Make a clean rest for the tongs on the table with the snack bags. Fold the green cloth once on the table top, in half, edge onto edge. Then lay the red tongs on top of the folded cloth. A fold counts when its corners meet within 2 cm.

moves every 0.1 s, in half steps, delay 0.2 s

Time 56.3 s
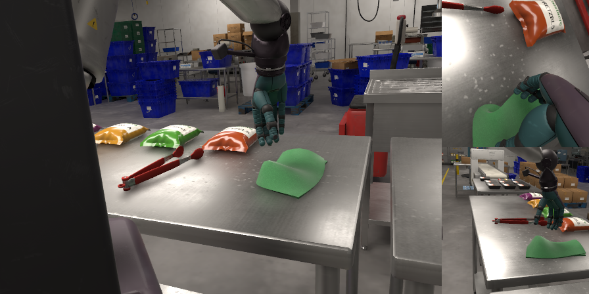C516 R522550440507594466498534594082t515498625i521595625m504596625r487596622l473596606e474450372

R503500481518542496500
R502502483519542494500
R502502483521542495500
R504504484521542495500
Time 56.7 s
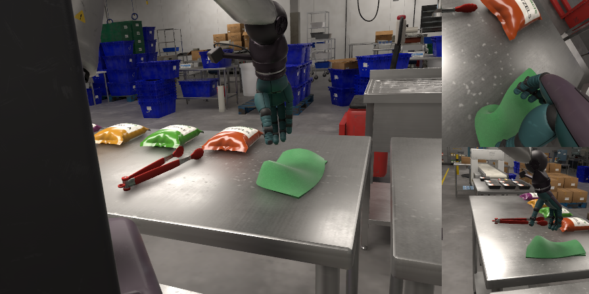C516 R522551438502597474520525595082t515498625i521595625m504596625r487596622l473596606e470447367

R505506482520544497500
R506510485520544497500
R505512487520542497500
R504516488519542494500
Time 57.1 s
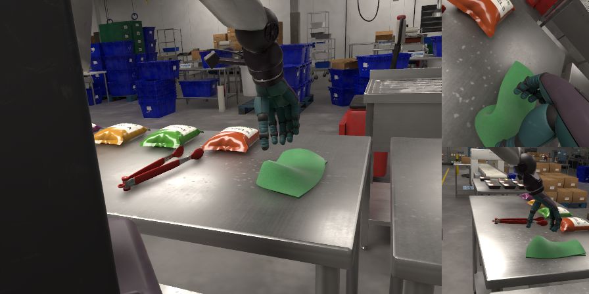C516 R523552436499599486544513589082t515498625i521595625m504596625r487596622l473596606e466445364

R504518488519540494500
R503528490516536495500
R505536491513528498500
R504546493
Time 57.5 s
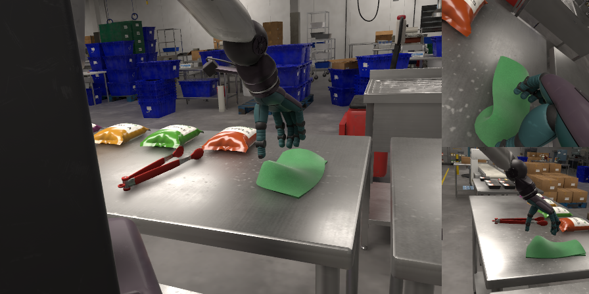C516 R524556434500600498565502576082t515498625i521595625m504596625r487596622l473596606e462445365

R502548496
R499542497
R499532497
R499520497
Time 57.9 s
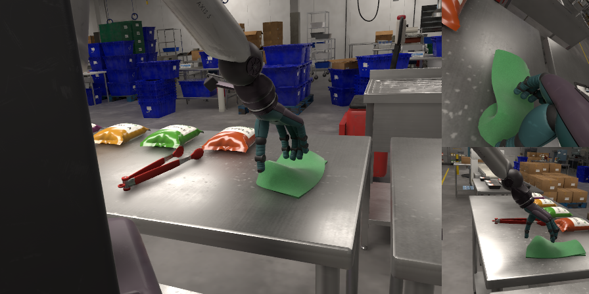C516 R524563434500600500569500573082t515498625i521595625m504596625r487596622l473596606e465447369

hold
hold
hold
hold
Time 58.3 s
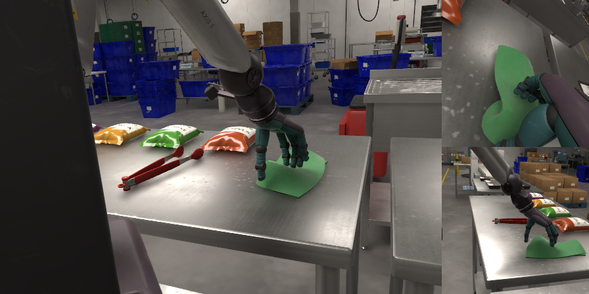C516 R524565434500600500569500573082t515498625i521595625m504596625r487596622l473596606e467448370

Rt500510500i500488500m500488500r500488500l500490503
Rl500489503
Rt499510500i500489500m500488500r500488500l500488502
Rt499509500i500488500m500488500r500488500l499492499
Rt500509500i500488500m500488500r500488500
